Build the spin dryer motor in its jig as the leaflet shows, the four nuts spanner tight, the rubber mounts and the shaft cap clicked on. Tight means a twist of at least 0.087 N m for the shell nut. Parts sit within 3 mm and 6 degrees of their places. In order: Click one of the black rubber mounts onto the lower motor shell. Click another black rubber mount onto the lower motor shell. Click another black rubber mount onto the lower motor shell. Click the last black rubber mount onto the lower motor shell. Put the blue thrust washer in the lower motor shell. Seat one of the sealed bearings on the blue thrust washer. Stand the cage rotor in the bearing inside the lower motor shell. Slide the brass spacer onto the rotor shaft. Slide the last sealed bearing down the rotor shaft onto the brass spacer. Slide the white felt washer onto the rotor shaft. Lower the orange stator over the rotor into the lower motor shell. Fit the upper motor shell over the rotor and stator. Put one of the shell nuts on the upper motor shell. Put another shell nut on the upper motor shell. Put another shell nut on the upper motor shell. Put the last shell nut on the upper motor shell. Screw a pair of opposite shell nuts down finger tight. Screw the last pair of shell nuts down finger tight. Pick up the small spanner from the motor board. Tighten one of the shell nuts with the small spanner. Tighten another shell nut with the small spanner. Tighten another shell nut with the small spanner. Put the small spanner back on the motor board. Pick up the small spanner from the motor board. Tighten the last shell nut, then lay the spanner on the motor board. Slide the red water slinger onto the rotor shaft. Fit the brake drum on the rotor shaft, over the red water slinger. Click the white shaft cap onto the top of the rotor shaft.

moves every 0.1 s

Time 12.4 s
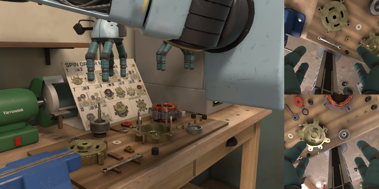C511 R524518475501600499593500536090t519447631i519554631m481554631r481446631e595473500 L475518411500600500533501595091t519553631i519446631m481446631r481554631e448473340

R469545521501492501500t500511500i500489500m500489500r500511500 L531545507501521500500t500489500i500511500m500511500r500489500
R467548523501491501500t500511500i500489500m500489500r500511500 L533548507501523499500t500489500i500511500m500511500r500489500
R466550523501491501500t500511500i500489500m500489500r500511500 L534548508501523499500t500489500i500511500m500511500r500489500e498514526
R466550524501491501500t500511500i500489500m500489500r500511500 L534549508500523499500t500489500i500511500m500511500r500489500e499516530
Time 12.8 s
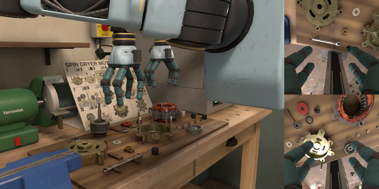C511 R512534483501600499589499545065t519461631i519542632m481542632r481458631e586479501 L485535414500600500556501583065t519540631i519458631m481458631r481542631e447478348

R466550524501491502500t500510500i500489500m500489500r500511500 L534549507501523500500t500490500i500511500m500511500r500489500
R466550524501490502500t500505500i500496500m500495500r500505500 L534550507501523500500t500495500i500505500m500505500r500495500
R466549523501490502500t500504500i500495500m500495500r500505500 L534549507501522500500t500496500i500505500m500505500r500495500
R467547522501491501500t500503499i500496499m500496499r500504499 L533547507501522499500t500497499i500504499m500504499r500496499
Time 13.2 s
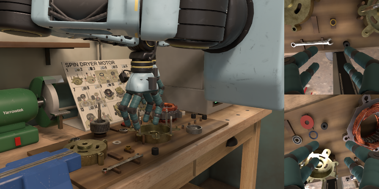C511 R500552491501600499584499555047t519469631i519533632m481533632r481467632e575487499 L497552416499600499576501565047t519531631i519467632m481467632r481533632e448485360

R469543521501492501500t500508498i500488497m500488497r500512497 L530544507501520499500t500492498i500512497m500512497r500488497
R475536517501493502500t500503499i500496499m500496499r500504499 L525536505501517499500t500497499i500504499m500504499r500496499
R481527513501495502500t500498500i500500501m500500501r500500501 L520528504501513500500t500502500i500500501m500500501r500500501
R489516507501497502500t500496501i500503501m500504501r500496501 L512516502501508500500t500504501i500496501m500496501r500504501
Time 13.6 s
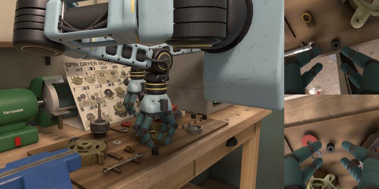C511 R491565498501600499579500562036t519474630i519527630m481527630r481473630e565494495 L506565419500600499588500547037t519526630i519473630m481473630r481527630e451492370

hold
Ri500501500m500501500 Lr500501500
hold
hold
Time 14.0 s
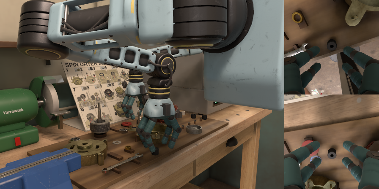C511 R489567499500600500578500563041t519471631i519529631m481529631r481471631e564495494 L507567419500600500590500544042t519529631i519471631m481471631r481529631e451493371

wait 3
L500500499
hold
hold
R501505500t500505500i500495500m500495500r500505500
R501511500
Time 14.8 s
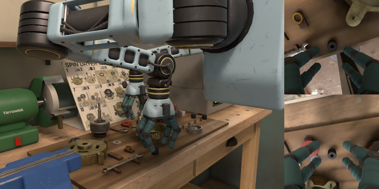C511 R489567499500600500578500563040t519472631i519528631m481529631r481471631e564495494 L507567419500600500590500544043t519529631i519470631m481470631r481529631e451493371

R501516500t500505500i500495500m500495500r500505500
R501516499t500505500i500495500m500495500r500505500
R501510499t500505500i500495500m500495500r500505500
R501505499t500505500i500495500m500495500r500505500
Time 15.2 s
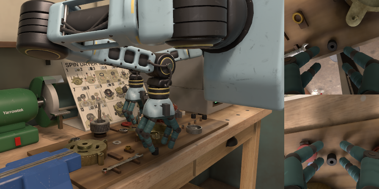C511 R489573499500600500578500563027t519479631i519522631m481522631r481477631e563497494 L507567419500600500590500544043t519529631i519470631m481470631r481529631e451493371

Rt500505500i500495500m500495500r500505500
Rt500505500i500495500m500495500r500505500
Rt500505500i500495500m500495500r500505500
Rt500505500i500495500m500495500r500505500
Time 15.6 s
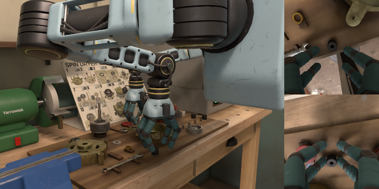C511 R489573499500600500578500563015t519485631i519516631m481517631r481483631e563497494 L507567419500600500590500544043t519529631i519470631m481470631r481529631e451493371

Rt500505500i500495500m500499500r500502500
Rt500505500i500495500m500501500r500499500
Rt500505500i500495500
Rt500505500i500495500
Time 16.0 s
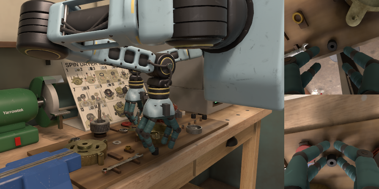C511 R489573499500600500578500563004t519491631i519511631m481517631r481482631e563497494 L507567419500600500590500544043t519529631i519470631m481470631r481529631e451493371

Rt500505500i500495500m500499500
Ri500495500
Rt500502499i500497499m500495499r500505499
Rt500506497i500491496m500489497r500511497
